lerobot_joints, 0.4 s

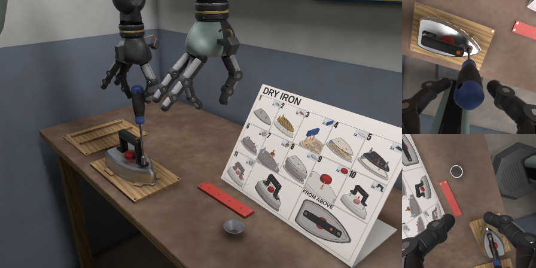R joints 126 63 -134 134 -71 4 1, 380 -311 332, 0 0 -100, -90 43 0, 36, tips 0 -28 145, 23 102 130, 0 26 146, -23 102 129. L joints 107 1 -120 105 -57 9 -73, 428 -34 270, 0 0 -100, 8 -100 0, 46, tips 0 33 145, 23 -102 130, 0 -31 147, -23 -103 129. Torso joints 928. Base. Camera -107 -692 550, 69 58 -43, 64 -77 -1
{"right_j1.pos": 126.2, "right_j2.pos": 62.8, "right_j3.pos": -133.8, "right_j4.pos": 134.0, "right_j5.pos": -71.4, "right_j6.pos": 3.7, "right_j7.pos": 0.9, "right_grip.pos": 29, "right_thumb_x.pos": 0.0, "right_thumb_y.pos": -27.6, "right_thumb_z.pos": 144.8, "right_index_x.pos": 23.0, "right_index_y.pos": 101.9, "right_index_z.pos": 129.8, "right_middle_x.pos": 0.0, "right_middle_y.pos": 26.1, "right_middle_z.pos": 146.5, "right_ring_x.pos": -23.0, "right_ring_y.pos": 102.0, "right_ring_z.pos": 129.4, "left_j1.pos": 106.8, "left_j2.pos": 0.6, "left_j3.pos": -120.5, "left_j4.pos": 104.7, "left_j5.pos": -56.8, "left_j6.pos": 8.8, "left_j7.pos": -73.4, "left_grip.pos": 36, "left_thumb_x.pos": 0.0, "left_thumb_y.pos": 32.7, "left_thumb_z.pos": 145.0, "left_index_x.pos": 23.0, "left_index_y.pos": -101.9, "left_index_z.pos": 129.7, "left_middle_x.pos": 0.0, "left_middle_y.pos": -30.8, "left_middle_z.pos": 146.7, "left_ring_x.pos": -23.0, "left_ring_y.pos": -102.7, "left_ring_z.pos": 129.0, "t1.pos": 928.3, "forward.pos": 0.0, "left.pos": 0.0, "turn_left.pos": 0.0}

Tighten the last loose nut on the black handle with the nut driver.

{"right_j1.pos": 126.3, "right_j2.pos": 62.8, "right_j3.pos": -133.8, "right_j4.pos": 134.0, "right_j5.pos": -71.5, "right_j6.pos": 3.8, "right_j7.pos": 0.9, "right_grip.pos": 29, "right_thumb_x.pos": 0.0, "right_thumb_y.pos": -28.1, "right_thumb_z.pos": 145.2, "right_index_x.pos": 23.0, "right_index_y.pos": 102.5, "right_index_z.pos": 129.4, "right_middle_x.pos": 0.0, "right_middle_y.pos": 26.2, "right_middle_z.pos": 146.4, "right_ring_x.pos": -23.0, "right_ring_y.pos": 102.8, "right_ring_z.pos": 128.6, "left_j1.pos": 101.4, "left_j2.pos": 3.3, "left_j3.pos": -114.1, "left_j4.pos": 103.6, "left_j5.pos": -64.5, "left_j6.pos": 5.7, "left_j7.pos": -24.8, "left_grip.pos": 36, "left_thumb_x.pos": 0.0, "left_thumb_y.pos": 32.6, "left_thumb_z.pos": 145.1, "left_index_x.pos": 23.0, "left_index_y.pos": -102.2, "left_index_z.pos": 129.4, "left_middle_x.pos": 0.0, "left_middle_y.pos": -30.7, "left_middle_z.pos": 146.8, "left_ring_x.pos": -23.0, "left_ring_y.pos": -102.9, "left_ring_z.pos": 128.7, "t1.pos": 927.6, "forward.pos": 0.0, "left.pos": 0.0, "turn_left.pos": 0.0}
